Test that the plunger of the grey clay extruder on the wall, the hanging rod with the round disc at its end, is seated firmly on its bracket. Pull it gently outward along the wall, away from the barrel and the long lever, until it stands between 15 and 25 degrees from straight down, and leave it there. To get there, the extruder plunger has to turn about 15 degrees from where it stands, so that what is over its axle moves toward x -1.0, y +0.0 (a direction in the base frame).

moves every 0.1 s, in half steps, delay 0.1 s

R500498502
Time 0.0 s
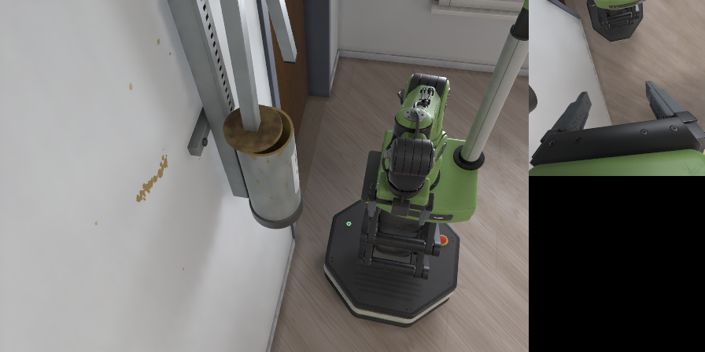C559 R547756374502600495597497476094e564722429

R500494502
R499486504e500488500
R499476504e502476502
R499464504e502462502
R500456502e500458500
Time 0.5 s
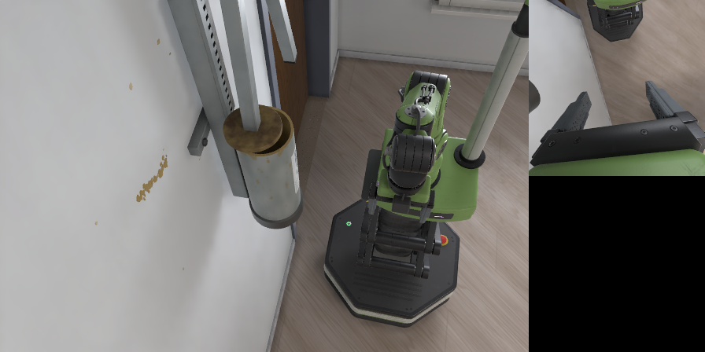C559 R547752374502600495597497476094e564720429

R498448502e497456496
R498446502e497458496
R499448504e498458498
R499456504e502456502
R499458504e502456502
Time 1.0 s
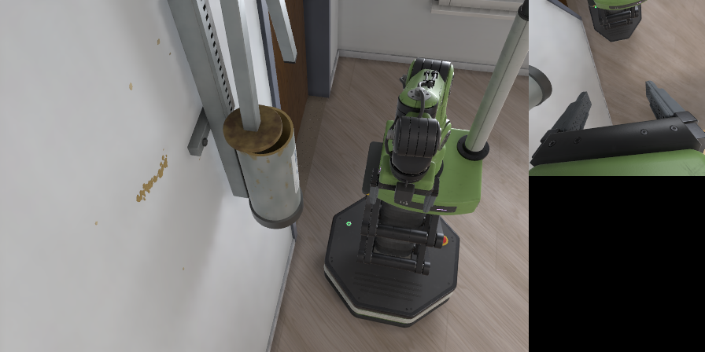C559 R547740374502600495597497476094e564709428

R500456502e500456500
R500454502e500456500
R500454502e500456500
R499454504e500456500
R499456504e500456502
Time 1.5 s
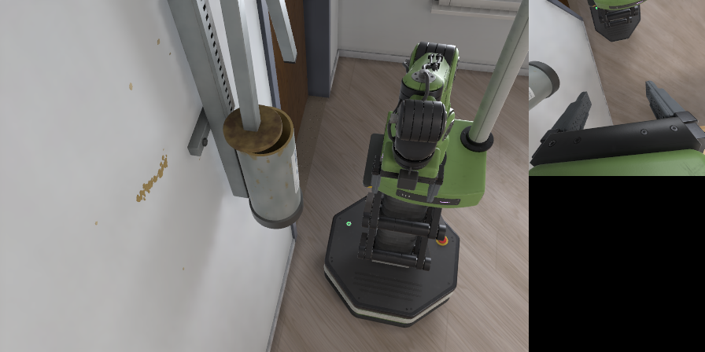C559 R547728374502600495597497476094e564698428

R499456504e500456502
R500454502e500456500
R500454502e502456500
R500456502e502456500
R499456504e500456502
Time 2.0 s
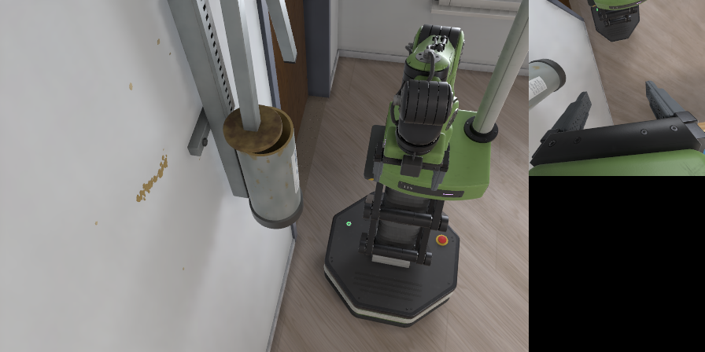C559 R547717374502600495597497476094e564687428

R497456504e500456502
R497458504e502454502
R500464502e503454506
R500474502e503460508
hold
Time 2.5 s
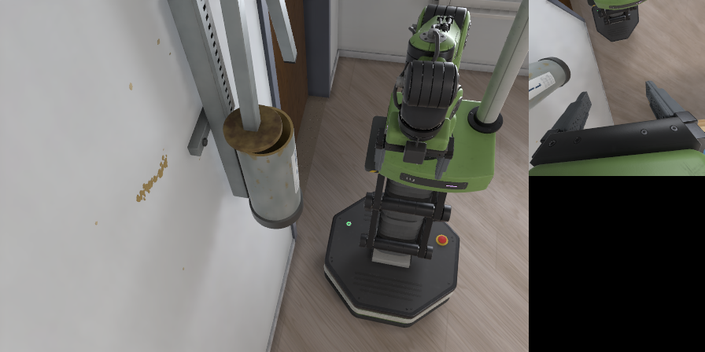C559 R547707374502600495597497476094e564675428

R499496504
hold
hold
hold
R495490505494502503500
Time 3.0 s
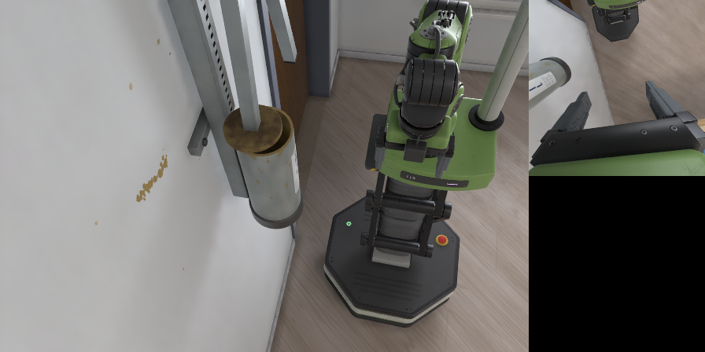C559 R547706374502600496597497476094e564672429

R491482509489506507500
R488476513485508510500
R486474512484508512497
R484472512482508512500
R482472512480508514495
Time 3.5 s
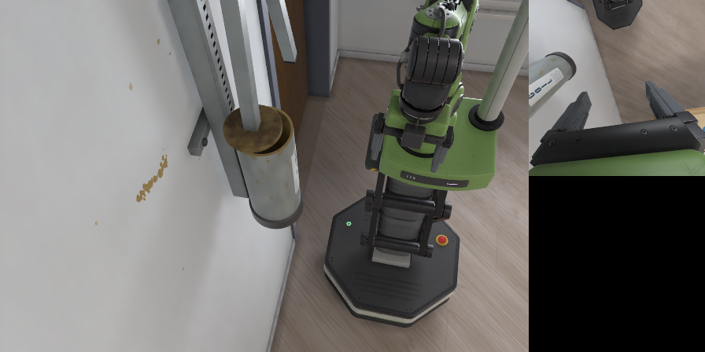C559 R544702375494599485596502470094e567671434

R480470514478508513500
R478466515478510515500
R474464517478512517500
R474464515476512517496
R472464514474512517500
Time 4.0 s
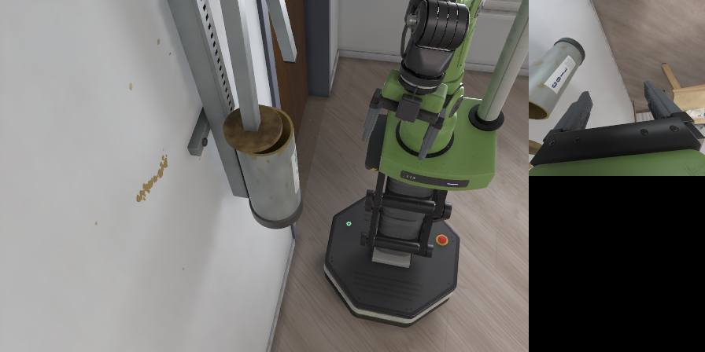C559 R538694377478592467592508461085e572669443

R476466515476510515500
R484478512485506508500
R495492505496502503500e504500501
Re510500501
Re516500504
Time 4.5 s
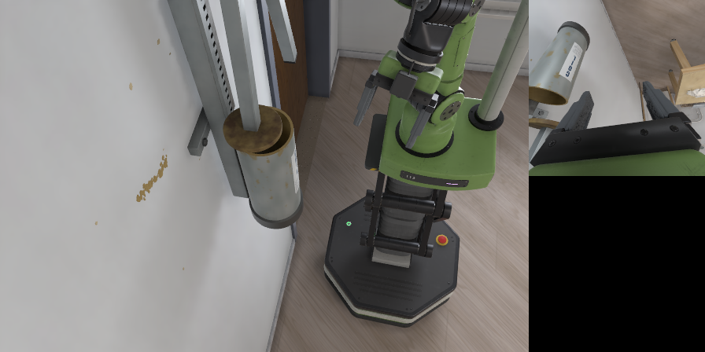C559 R534689379468584457588510454085e573669446

R496494503496502501500
R485480510485506508500
R474468515476510515497
R471462518473512521500
R471462518473514521500
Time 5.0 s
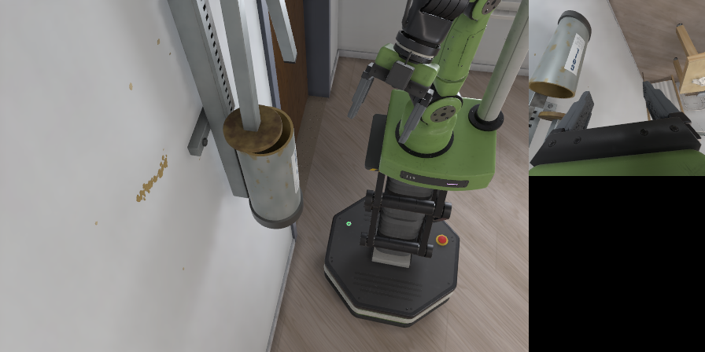C559 R530685380460576449585511449085e581669448

R469462518471514520500
R465462518471514518500
R463462517471514518496
R470468516476512517500
R483482510487506510500
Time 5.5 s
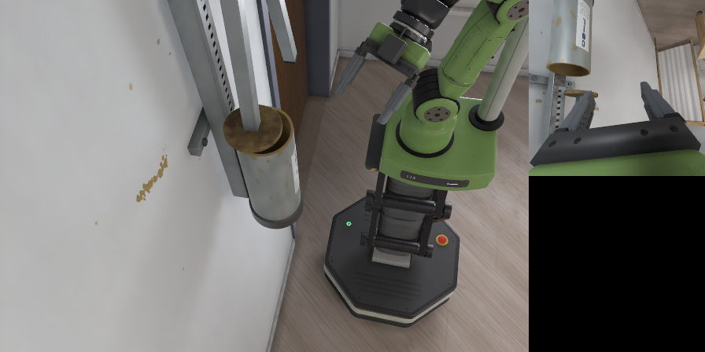C559 R521675384441554439576510436078e597671446

Re508502489
R494496503498502502500
R483484508487506508500
R474474515478510513497
R469468518474512517500
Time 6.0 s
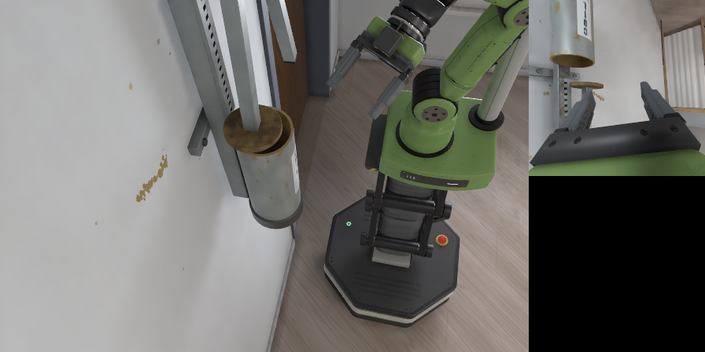C559 R518672385436544437573509432078e602673443

R467468520473512519500
R465470520475512519495
R467470520476512517496
R469472518478512515500
R469474518478512515500
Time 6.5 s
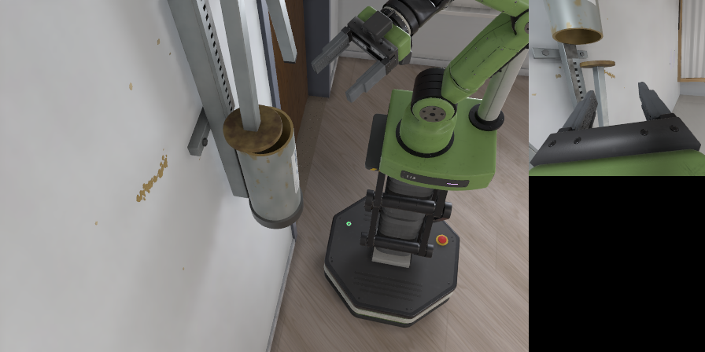C559 R510663389424518437564503423071e608675440

R472476516478510515500
R474478515480510514497e507506479
R474482513482508512500
R476484513482508512500
R478484511485508510500
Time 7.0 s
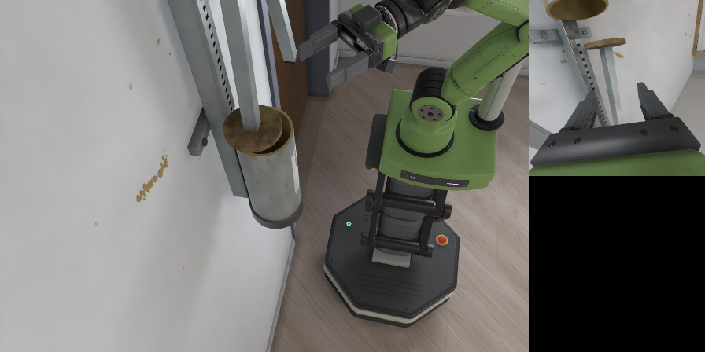C559 R503657392418498443557497418068e610677436

R482486512487506508500
R489492509
R494496503498502502497
hold
hold
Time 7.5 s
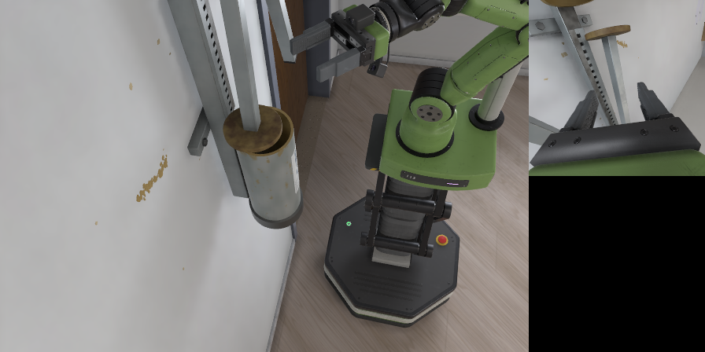C559 R499655394416490447554493416068e610677434

hold
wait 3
R497498504
R495498505
hold
hold
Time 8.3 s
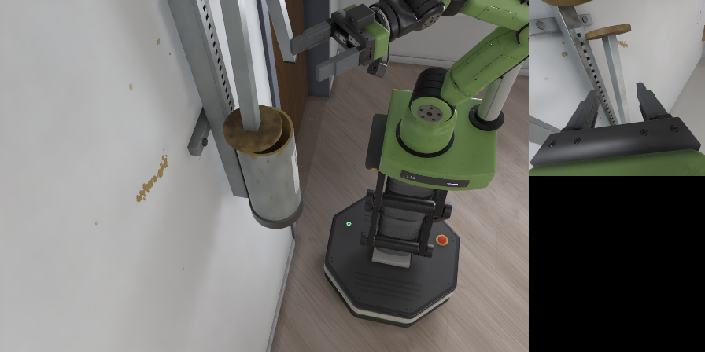C559 R499655394416490447554493416065e610677434

hold
R492498497500500500497
R485496494500500500493
R479496491
R475498491498500500492
R473498490
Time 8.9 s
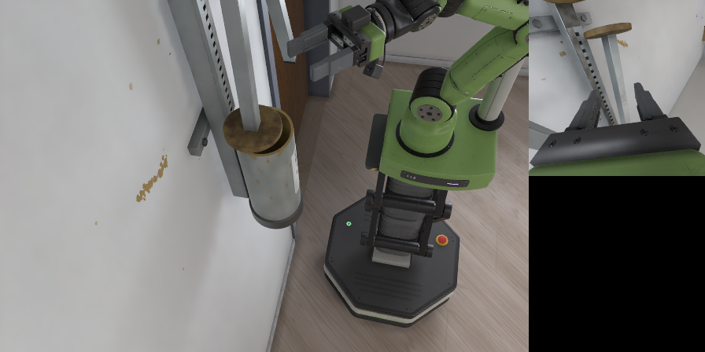C559 R497654393416490447554494416058e607676434

R471498488
R470496486
R470496484
R470498484
R470498486
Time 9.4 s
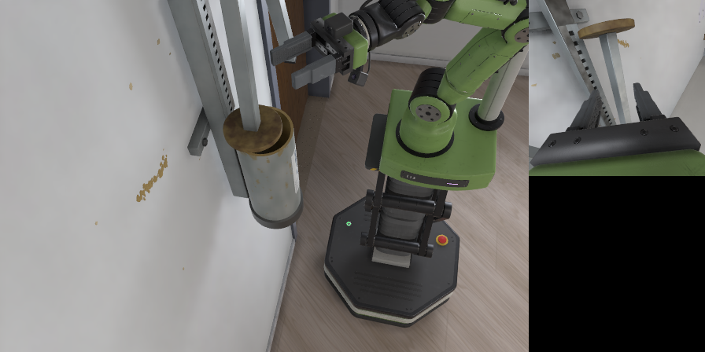C559 R489654388416489447554493416055e600673434

R469496488e470494498
R469498488e468494498
R470498486e467494502
R470496484e467492506
R472496486e469492506
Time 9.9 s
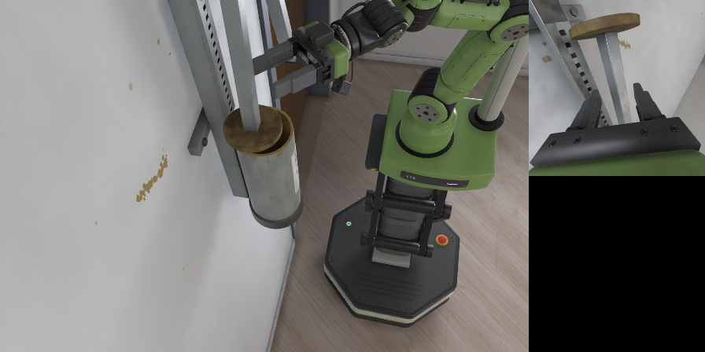C559 R482654384416489447554493416055e593672434

R473498488e471492506
R476500487e471494506
R477498489e473496509
R481498491e475496507
R485498494e479496507
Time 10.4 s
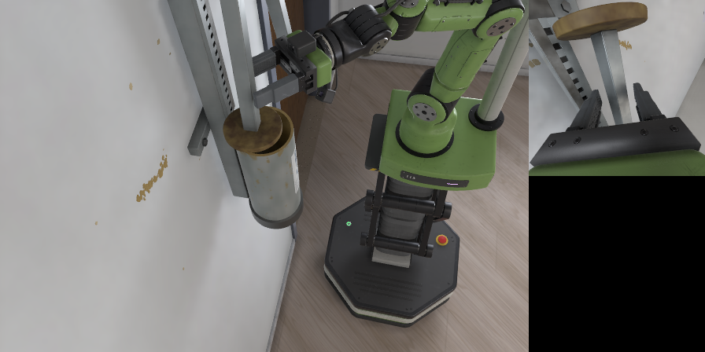C559 R475654380416489447554493416055e585670436

R490498497e487498504
Re496500501
hold
hold
hold
hold
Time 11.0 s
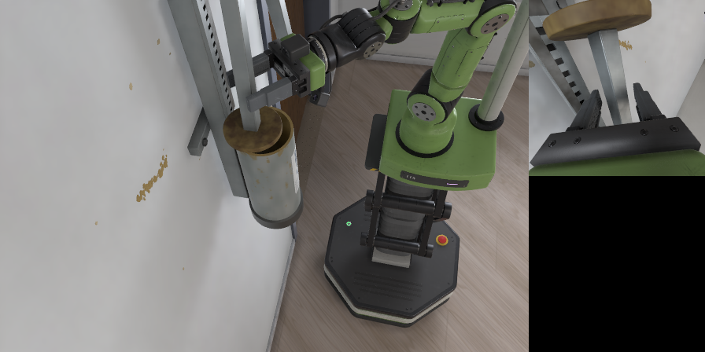C559 R473654379416489447554493416055e583670437

hold
R501498504
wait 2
R500498502500498500500
R498498502500498500460
R498498502500500500460
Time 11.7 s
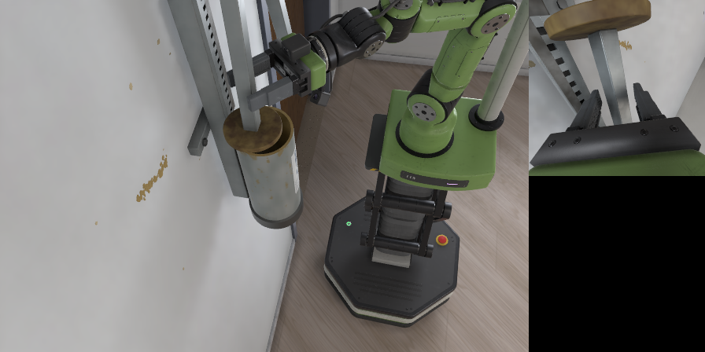C559 R473653379417489446555493417055e583670438

R500498502500500500460
R500498502500500500460
R500498502500500500463
hold
hold
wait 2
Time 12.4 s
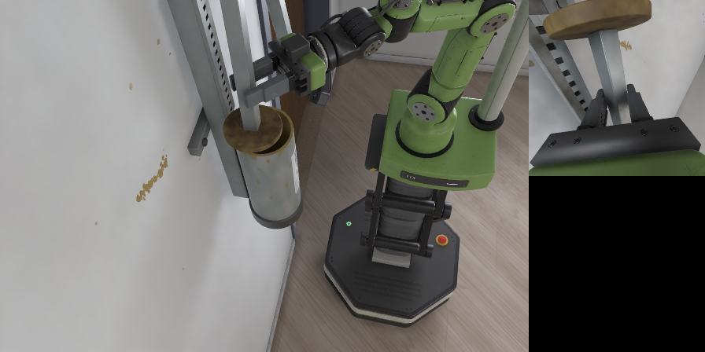C559 R473653379417489446555494417035e583670438

R498498500498500500500
R499498496
R497496492496500501500
R496496487494500501500
R496494485
R496494485494500499500
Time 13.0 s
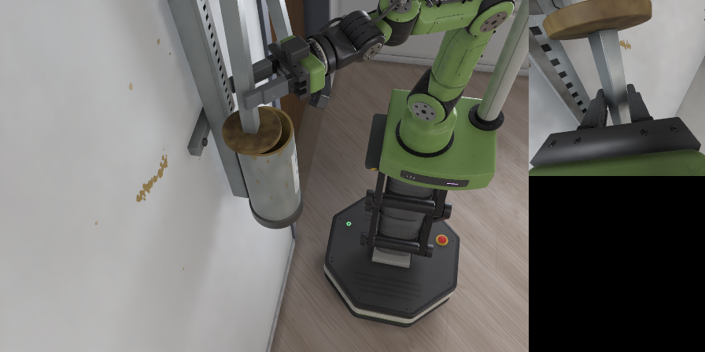C559 R473653377416488447555493416035e582670438

R496496487
R498496488496500499500
R496496487496498499500
R496494485494498501500
R496494485
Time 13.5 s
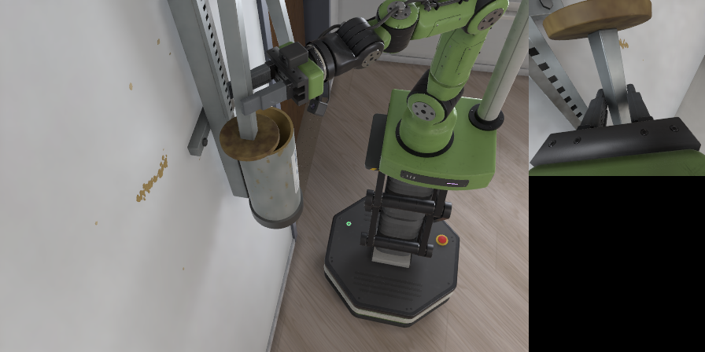C559 R472653375416486447554490417035e580669439

R496494485
R496494485496498499500
R496494485496498501500
R496494485496498501500
R496494485496498501500
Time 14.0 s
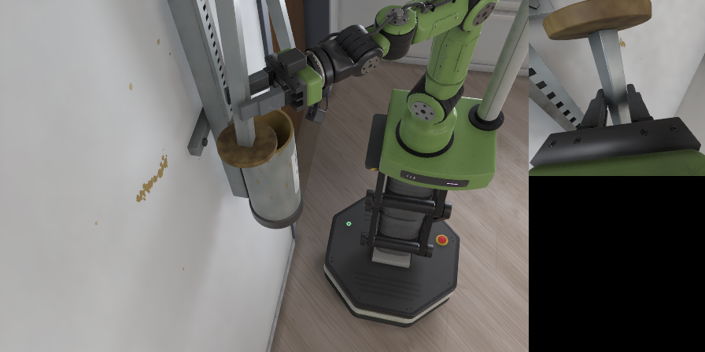C559 R471652372416483448554488417035e576669441

R498490486496498501500
R498490486496498501500
R496492485496498501500
R496492485496498501500
R496492487496498501500
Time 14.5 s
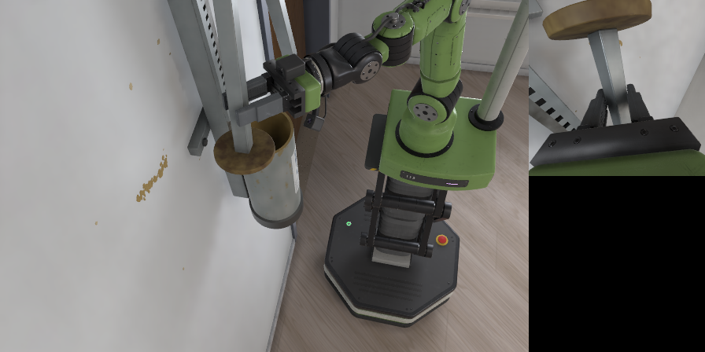C559 R471651369416481449554486417035e567669446

R496492485496496501500
R496492485496496501500
R498490486496498501500
R498492484496498501500
R498492486496498501500
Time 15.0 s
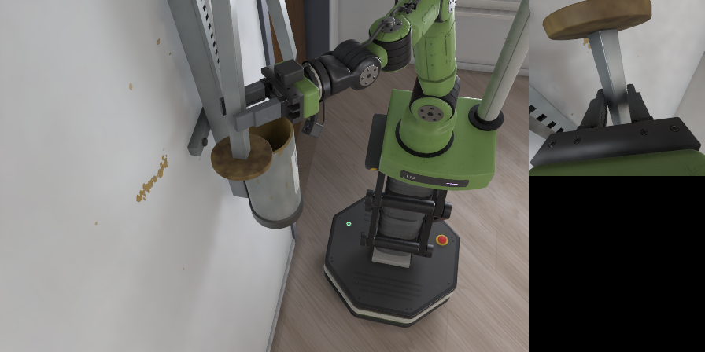C559 R470651366416479449554484417035e561670447

R498492486496498501500
R498492486
R498490486496498501500
R498490486496496501500
R498490484496496501500
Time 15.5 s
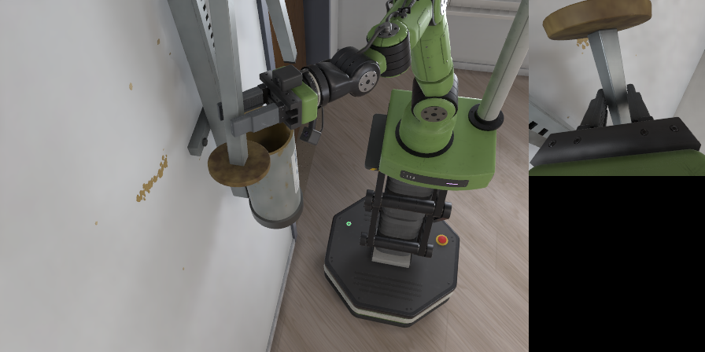C559 R469650363416477450554482418035e556671446

R498490484496498501500
R498490486496498501500
R500490486496498501500
R500490486
R500490486496498501500
